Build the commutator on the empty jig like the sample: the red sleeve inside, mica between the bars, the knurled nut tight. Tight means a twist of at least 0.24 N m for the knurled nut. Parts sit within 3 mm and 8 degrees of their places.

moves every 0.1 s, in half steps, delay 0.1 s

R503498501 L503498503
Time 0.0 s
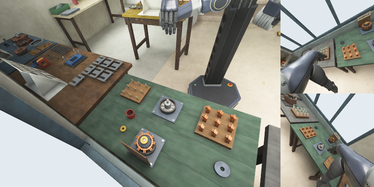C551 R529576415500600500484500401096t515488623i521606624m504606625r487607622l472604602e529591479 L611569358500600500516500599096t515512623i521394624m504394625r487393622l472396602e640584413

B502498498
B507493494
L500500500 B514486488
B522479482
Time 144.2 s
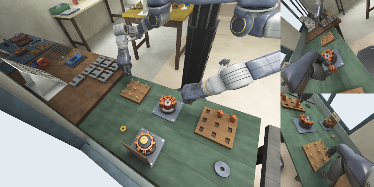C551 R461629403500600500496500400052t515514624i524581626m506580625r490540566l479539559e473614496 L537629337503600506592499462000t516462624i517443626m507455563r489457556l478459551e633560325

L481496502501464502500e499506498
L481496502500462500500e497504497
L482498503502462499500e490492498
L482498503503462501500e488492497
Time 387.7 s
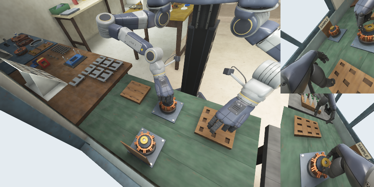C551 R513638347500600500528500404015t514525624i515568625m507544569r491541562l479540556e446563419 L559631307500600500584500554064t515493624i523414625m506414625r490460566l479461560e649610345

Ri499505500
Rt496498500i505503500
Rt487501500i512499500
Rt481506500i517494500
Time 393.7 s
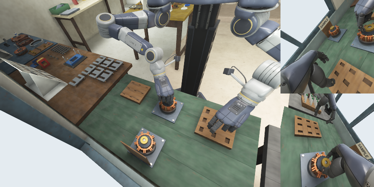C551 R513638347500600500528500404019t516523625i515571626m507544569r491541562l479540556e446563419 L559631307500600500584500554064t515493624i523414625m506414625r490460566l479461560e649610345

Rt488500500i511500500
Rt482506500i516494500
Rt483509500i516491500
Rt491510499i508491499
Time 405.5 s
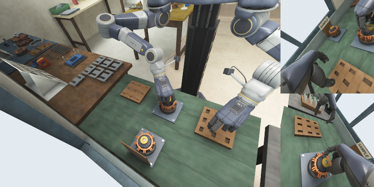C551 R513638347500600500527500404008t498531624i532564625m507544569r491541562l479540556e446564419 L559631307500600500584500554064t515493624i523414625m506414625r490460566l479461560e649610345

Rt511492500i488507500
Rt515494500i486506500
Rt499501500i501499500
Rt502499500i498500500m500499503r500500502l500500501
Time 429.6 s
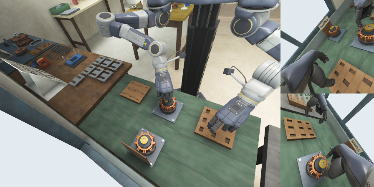C551 R513632347499600500513500401023t515520624i515574626m507543575r490540566l479539560e447562417 L559631307500600500584500554064t515493624i523414625m506414625r490460566l479461560e649610345

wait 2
Rt500499500i500501500
Rt500492501i501509501m499501511
Rt500481501i502520501m498513533
Rt500473499i507527499m499540546
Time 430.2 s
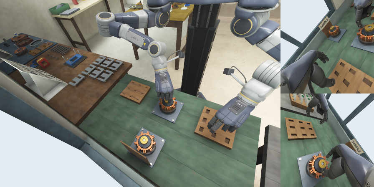C551 R513632347499600500514500401026t515518625i515576626m506543577r490540566l479539560e447562418 L559631307500600500584500554064t515493624i523414625m506414625r490460566l479461560e649610345

Rt500476498i506518499m500558536
Ri506512498m502543516
Rm501525502
Rm501510499
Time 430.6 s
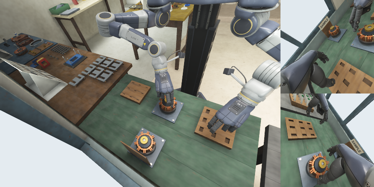C551 R513632347499600500514500401094t515490623i522603625m506596626r490540566l479539560e447562418 L559631307500600500584500554064t515493624i523414625m506414625r490460566l479461560e649610345

hold
hold
Rm500501500
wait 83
Rt500508501i500494501m500496500
R501502502t500516501i500485501m500488500
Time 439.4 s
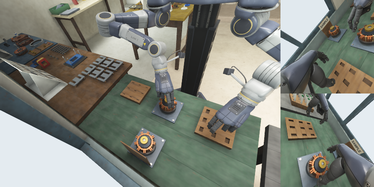C551 R513632347499600500514500401096t515489623i524606624m506606625r490540566l479539560e447562418 L559631307500600500584500554064t515493624i523414625m506414625r490460566l479461560e649610345

R501508502t500515501i500485501m500488500
R501510502t500512500i500488500m500488500
R501510502t500513500i500488500m500488500
R501510502t500512500i500489500m500488500
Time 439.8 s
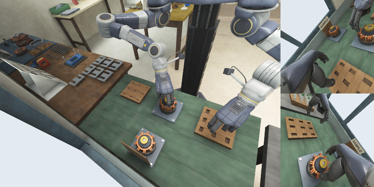C551 R513634347499600500514500401068t515507624i524587626m506591625r490540566l479539560e447563417 L559631307500600500584500554064t515493624i523414625m506414625r490460566l479461560e649610345

R501510502t500506500i500495500m500488500
R502510504t500503500i500495500m500495500
R502510504t500502500m500495500
R501510502m500499500l500500499
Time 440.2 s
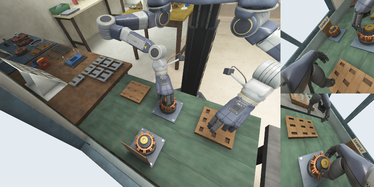C551 R514636347499600500514500401048t515516624i524578626m506579625r490540566l479539560e447565417 L559631307500600500584500554064t515493624i523414625m506414625r490460566l479461560e649610345

R499508503t500501500m500498500
R499506503t500503500i500498500m500498500
R501504502t500501500i500500499m500499500
Ri500501500l500500501
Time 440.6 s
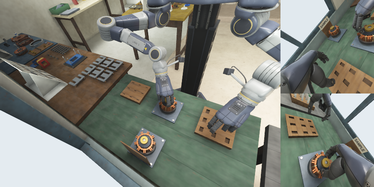C551 R513638347499600500514500401043t515518624i524575625m506576625r490540566l479539559e447566417 L559631307500600500584500554064t515493624i523414625m506414625r490460566l479461560e649610345

R501500502t500499500i500501500
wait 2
Rt500508500i500493500m500493500
R502496504t500512500i500488500m500488500
Rt500512500i500488500m500488500
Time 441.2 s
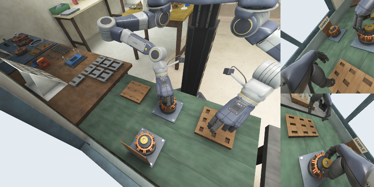C551 R514638347499600500514500401036t515521625i524572625m506573625r490540566l478539560e447567416 L559631307500600500584500554064t515493624i523414625m506414625r490460566l479461560e649610345

R499496503t500503499i500499499m500499499l500500499
Rt502512496i499497498m500496497r500500498l501500498
Rt503523492i498492497m499491495r500500497l501500497
R501498502t503526491i498488497m499489496
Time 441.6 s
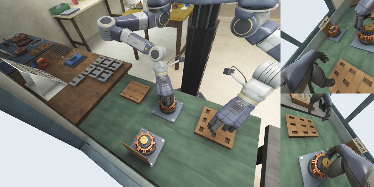C551 R514638347499600500514500401026t515526624i524568625m506568624r490540564l479539559e447566417 L559631307500600500584500554064t515493624i523414625m506414625r490460566l479461560e649610345

Rt503526491i498487497m499488496r500500497l501500497
Rm500488496r500500497
Rl500500498
Rt503526491r500501497l500500498
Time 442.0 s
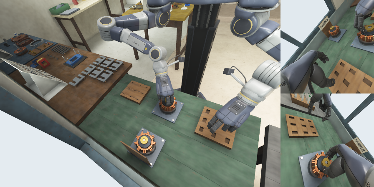C551 R514638347499600500514500401025t514527624i523567625m506567624r490540561l479539555e447566417 L559631307500600500584500554064t515493624i523414625m506414625r490460566l479461560e649610345

hold
Rr500501497l500501498
hold
hold
Rr500501499l500501499
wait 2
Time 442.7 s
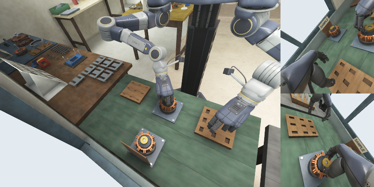C551 R514638347499600500514500401025t514527624i523567625m506567624r490542557l478541552e447566417 L559631307500600500584500554064t515493624i523414625m506414625r490460566l479461560e649610345

Rr500501499l500501499
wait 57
Rt502526491i499487496m500490497
hold
hold
R501498502500502500500
R501498502500504500500
